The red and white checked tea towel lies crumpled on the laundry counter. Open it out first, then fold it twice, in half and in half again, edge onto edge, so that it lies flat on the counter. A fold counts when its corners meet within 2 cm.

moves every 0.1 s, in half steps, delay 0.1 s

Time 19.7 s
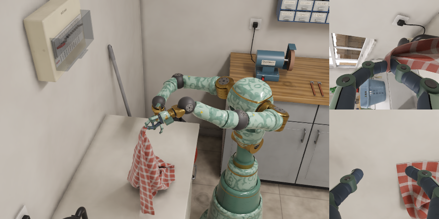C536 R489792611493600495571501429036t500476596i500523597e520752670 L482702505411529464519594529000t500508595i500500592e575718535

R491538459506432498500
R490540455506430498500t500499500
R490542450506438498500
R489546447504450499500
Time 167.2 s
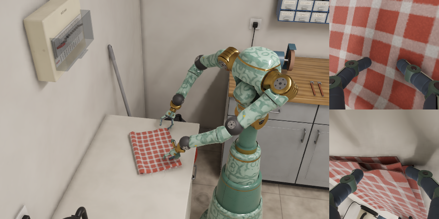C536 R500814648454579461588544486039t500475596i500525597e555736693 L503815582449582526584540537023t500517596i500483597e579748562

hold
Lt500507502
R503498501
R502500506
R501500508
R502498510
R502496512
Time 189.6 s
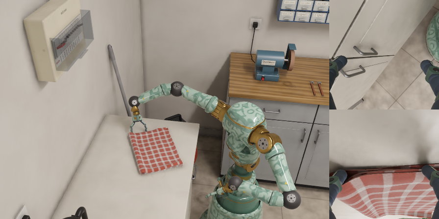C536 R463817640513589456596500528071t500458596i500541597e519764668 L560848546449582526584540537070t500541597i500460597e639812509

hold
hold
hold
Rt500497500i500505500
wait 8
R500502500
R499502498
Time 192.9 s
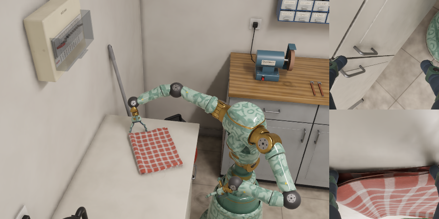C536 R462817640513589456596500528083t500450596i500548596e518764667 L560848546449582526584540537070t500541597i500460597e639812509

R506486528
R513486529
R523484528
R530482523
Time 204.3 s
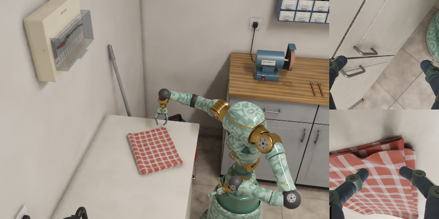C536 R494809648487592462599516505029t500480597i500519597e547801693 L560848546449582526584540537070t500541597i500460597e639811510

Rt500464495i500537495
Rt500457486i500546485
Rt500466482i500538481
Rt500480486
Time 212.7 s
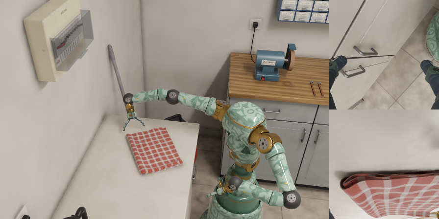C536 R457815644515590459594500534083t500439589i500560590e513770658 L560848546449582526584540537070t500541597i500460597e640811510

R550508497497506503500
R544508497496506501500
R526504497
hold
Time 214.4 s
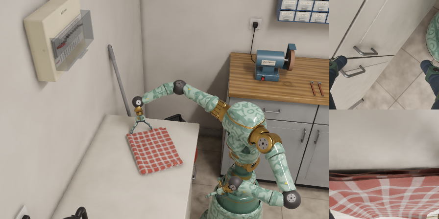C536 R468818641512589456595502530083t500439589i500560590e523765675 L560848546449582526584540537070t500541597i500460597e639811510

R502504499501500497500
hold
Rt500501501
hold
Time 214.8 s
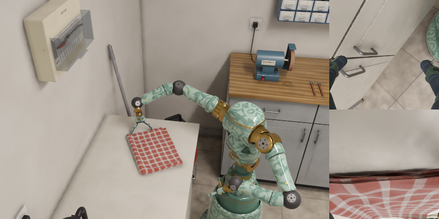C536 R468819640514589456595500530083t500438589i500561590e522765673 L560848546449582526584540537070t500541597i500460597e639811510

Rt500497498i500504497
R499502498
R499504496t500497497i500504497
R499502496i500503498
hold
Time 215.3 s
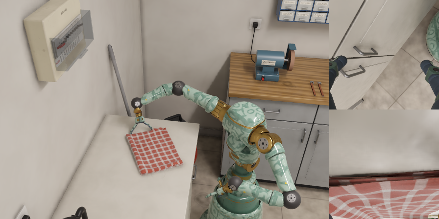C536 R467819640514589457595500530083t500435587i500564587e521765673 L560848546449582526584540537070t500541597i500460597e639811510

hold
hold
R501502497t500496497i500504497
R499504496t500495496i500505496
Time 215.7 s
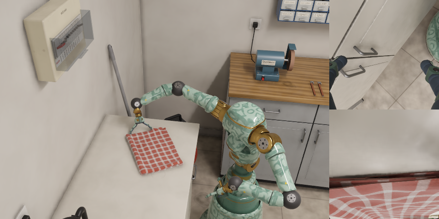C536 R467820640514589457595500530083t500435586i500566586e521765672 L560848546449582526584540537070t500541597i500460597e639811510

R499504496
Rt500498498
Rt500503503i500495504
Rt500511508i500484512
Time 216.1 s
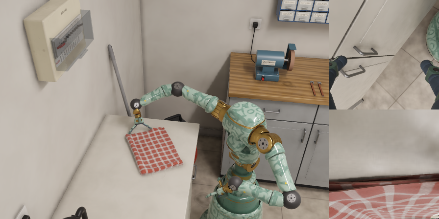C536 R466820639514589457595500530083t500430582i500571582e520766671 L560848546449582526584540537070t500541597i500460597e639811510

Rt500519513i500471517
Rt500522513i500466517
Rt500517510i500472514
Rt500511506i500481509
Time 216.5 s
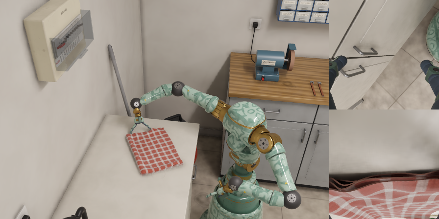C536 R466819639514589456595500530083t500439589i500561590e520765671 L560848546449582526584540537070t500541597i500460597e639811510

Rt500518508i500475509
Rt500514507i500481507
R500514500t500511506i500485507
R499518498t500499500i500499501
R499520496t500489492i500511493
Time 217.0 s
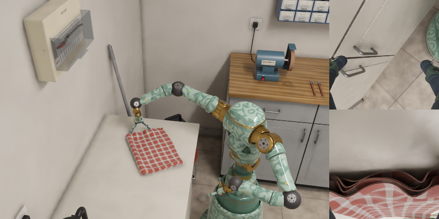C536 R466819639513589456595501530083t500442591i500558592e520765671 L560848546449582526584540537070t500541597i500460597e639812510

Rt500486489i500514489
Rt500489490i500511490
Rt500494494i500505494
R503502503t500497496i500503497
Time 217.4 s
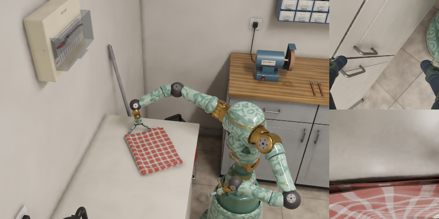C536 R465821638514589457595500530083t500427580i500573580e519766670 L560848546449582526584540537070t500541597i500460597e639812510

hold
Rt500499500i500500501
Rt500504504i500495505
R503496503500502504500t500503504
R502494506497508510500t500500501i500498502
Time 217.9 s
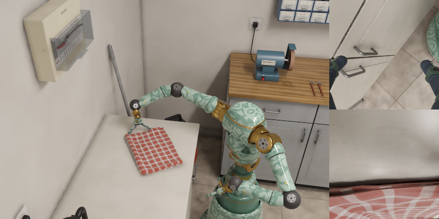C536 R465821638514589457595500530083t500428580i500573580e519766670 L560848546449582526584540537070t500541597i500460597e639811510

R500490511497510510500t500498498i500501499
R500486517499510503500
R503482520501506497500
R508480523501500497500
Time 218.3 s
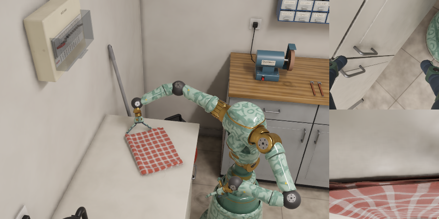C536 R465819641508589455597504524083t500427580i500573580e521765673 L560848546449582526584540537070t500541597i500460597e639811510

R509480520499494498500
R511482517499494498500
R508488510500496500500
R506494504
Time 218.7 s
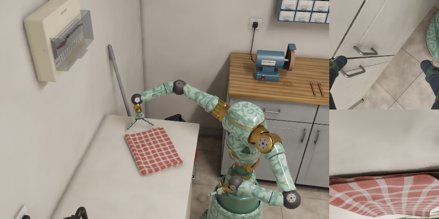C536 R466816645511589455597501526083t500427579i500573580e523765675 L560848546449582526584540537070t500541597i500460597e639811510

hold
hold
R504498500i500499501
R519494506502500499500t500512510i500488510
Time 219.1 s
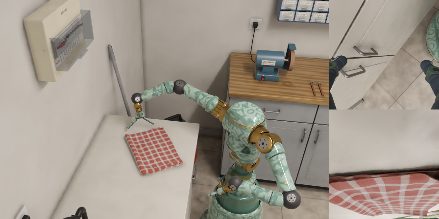C536 R466815646511589456596502527083t500427579i500573580e523765675 L560848546449582526584540537070t500541597i500460597e639811510

R538488511
R557484517504502500500i500490507e546538562
R573484518i500497502e554596565
R576482515504500500500t500499499i500499500e547632547
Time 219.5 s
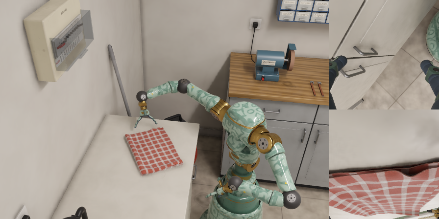C536 R475813649511590458597501526083t500438589i500561589e529769684 L560848546449582526584540537070t500541597i500460597e640811510

R569482515504500500500t500501501i500499501e534620517
R556486520504502500500t500501501
R542488515504502500500
R524494508
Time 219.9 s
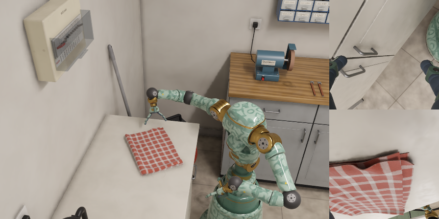C536 R488810652510591460597501525083t500439590i500561590e538793690 L560848546449582526584540537070t500541597i500460597e639811510

hold
R504498499
hold
Rt500500501i500496503
Rt500508505i500487506
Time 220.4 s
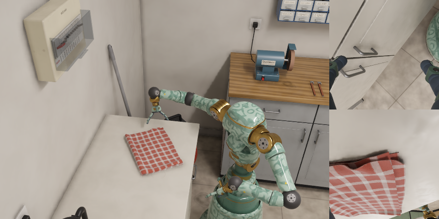C536 R490810653510591461597500525083t500439590i500560590e540796690 L560848546449582526584540537070t500541597i500460597e639811510

Rt500514506i500474506
Rt500515506i500467505
Rt500520506i500471501
Rt500518504
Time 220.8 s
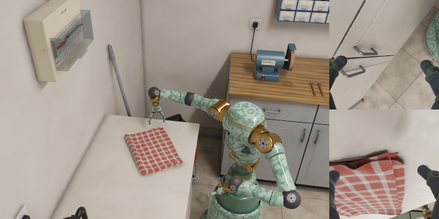C536 R490810653510591461597500525067t500454597i500532598e540796691 L560848546449582526584540537070t500541597i500460597e639811510

Rt500515502
Rt500511499
Rt500511497
Rt500510497
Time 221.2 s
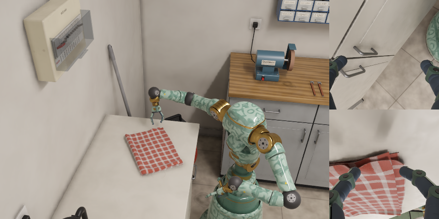C536 R490810653510591461597500525035t500473599i500519597e540796690 L560848546449582526584540537070t500541597i500460597e639811510

hold
hold
R506498498500514500500e507496506
R509500497502530499500
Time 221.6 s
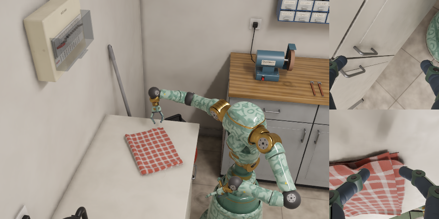C536 R490810652510591461597500524027t500481597i500519597e540796690 L560848546449582526584540537070t500541597i500460597e639811510

R514500493506546498500e518510508
R516500490508556499500
R518502491508560499500
R518502491506562498500
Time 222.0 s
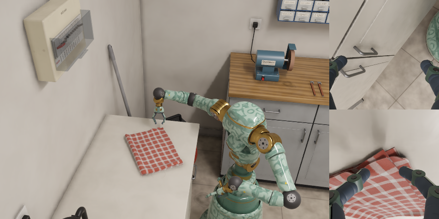C536 R492810651497593464599499488027t500481597i500519597e543798692 L560848546449582526584540537070t500541597i500460597e639811510

R517500489506562498500e516502509
R516500490508560497500e512492510
R514500491506548498500e507494506
R511500494504534499500
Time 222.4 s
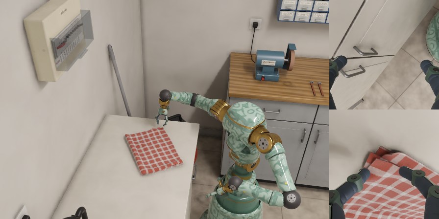C536 R495811649484595473584499446027t500481597i500519597e547800694 L560848546449582526584540537070t500541597i500460597e639812509

R506500498502518499500
hold
hold
R501508497500502500500
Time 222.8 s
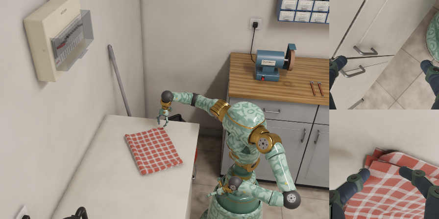C536 R496811648481595476578499437027t500481597i500519597e547800694 L560848546449582526584540537070t500541597i500460597e639812509

R500516496501504502500
R499520496501504502500
R499518498500504500500
R501518497500500500500
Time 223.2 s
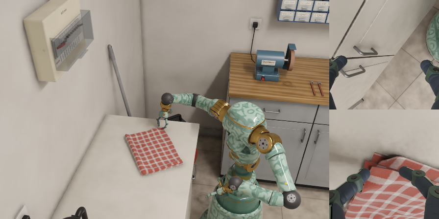C536 R495815648480595477576500435027t500481597i500519597e548801694 L560848546449582526584540537070t500541597i500460597e639812509

R501516497500496500500
R502510499500496500500
hold
hold
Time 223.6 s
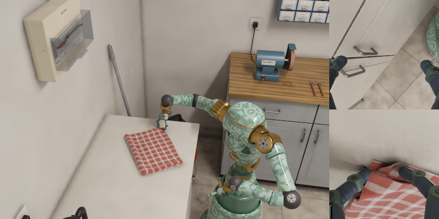C536 R495817647480595476577500436026t500481597i500519596e549801694 L560848546449582526584540537070t500541597i500460597e639812509

R503504501500508500500
R503502503500514500500
R505502502500518500500
R505504502500520500500
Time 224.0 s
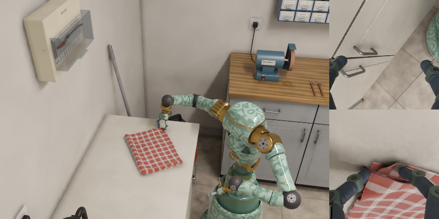C536 R495817647479595477574500432026t500481597i500519596e549802694 L560848546449582526584540537070t500541597i500460597e639812509

R505502502500520500500
R503502503500518500500
R503502503
hold
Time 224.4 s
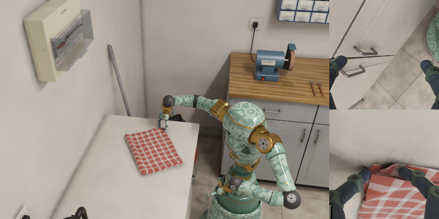C536 R496817648476595480563500422026t500482596i500518596e550803694 L560848546449582526584540537070t500541597i500460597e639812509

hold
Rt500506500
hold
hold
hold
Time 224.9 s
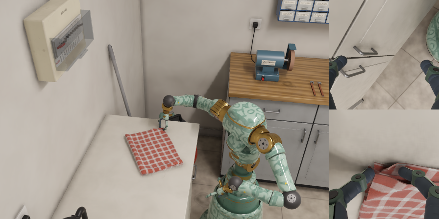C536 R496817648475595480562500422021t500486596i500518596e550803694 L560848546449582526584540537070t500541597i500460597e639812509

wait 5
R503502503502510499500
R505504502502518499500
R505504502500520500500
R505502502500520500500
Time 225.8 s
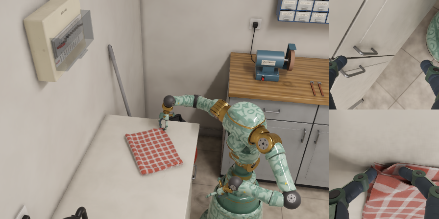C536 R496817648474595482557500418020t500488596i500519596e550803694 L560848546449582526584540537070t500541597i500460597e639812509

R505502502500520500500
R505502502500520500500
R506502504501520497500
R505502502501518497500
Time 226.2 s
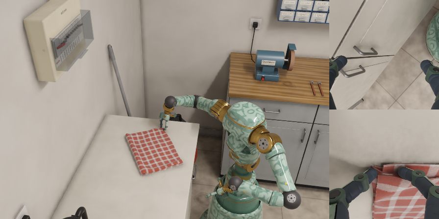C536 R497817648472595486545500410019t500488596i500518596e550803694 L560848546449582526584540537070t500541597i500460597e639812509

R505502502500512500500
hold
hold
hold
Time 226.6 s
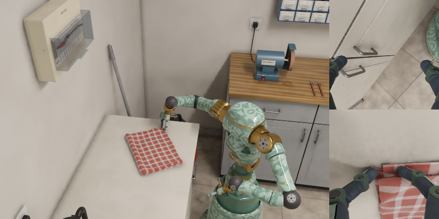C536 R497817649471595488536499407020t500488596i500519596e550803694 L560848546449582526584540537070t500541597i500460597e639812509

R503492501
R503480501
R503472501
R505468502
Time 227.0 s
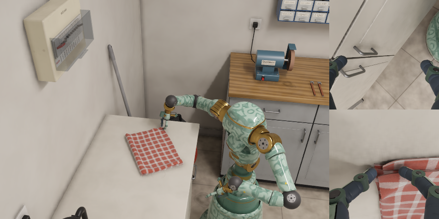C536 R497815649471595488536500407020t500488596i500519597e549803694 L560848546449582526584540537070t500541597i500460597e639812509

R507470502e492480503
R507476502e495480504
R504486500e497488503
hold
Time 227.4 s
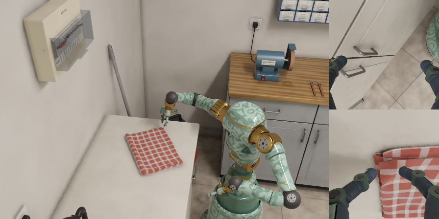C536 R498809649471595488536500407020t500488596i500519597e548800694 L560848546449582526584540537070t500541597i500460597e639811510

hold
R504476500t500491500i500502500e492482501
R508452504t500479500i500514500e489468504
R519434510t500470500i500526500e488466502
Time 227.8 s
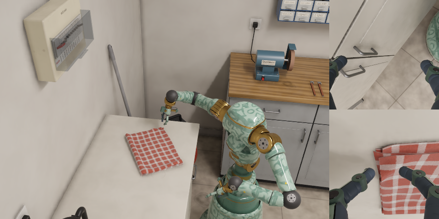C536 R498807649471595488536500407022t500486597i500519597e547798694 L560848546449582526584540537070t500541597i500460597e639812510

R530424517t500473500i500527500e493464505
R537422518e496464506
R537424520t500492499e504458511
R532436518t500497499e512456515
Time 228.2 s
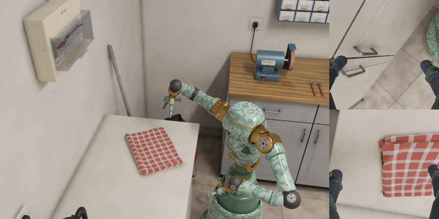C536 R504790653471595488536500407083t500453597i500548597e546791696 L560848546449582526584540537070t500541597i500460597e639812510

R524452513e513456512
R515472507e509476507
Re503488501
hold
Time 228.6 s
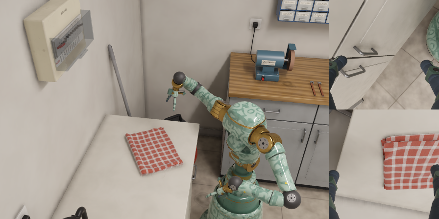C536 R509782655472595488537500407083t500451596i500549597e548783698 L560848546449582526584540537070t500541597i500460597e639811510

hold
hold
hold
R502498499
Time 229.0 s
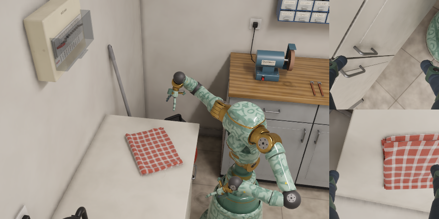C536 R508782655471595488536500407083t500451596i500549597e549782698 L560848546449582526584540537070t500541597i500460597e639811510

hold
hold
hold
hold
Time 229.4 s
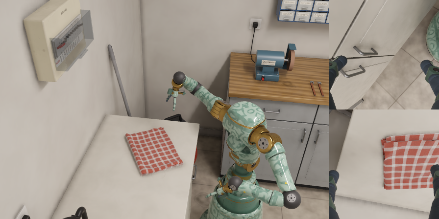C536 R508782655471595488536500407083t500451596i500549597e549782698 L560848546449582526584540537070t500541597i500460597e639811510

done
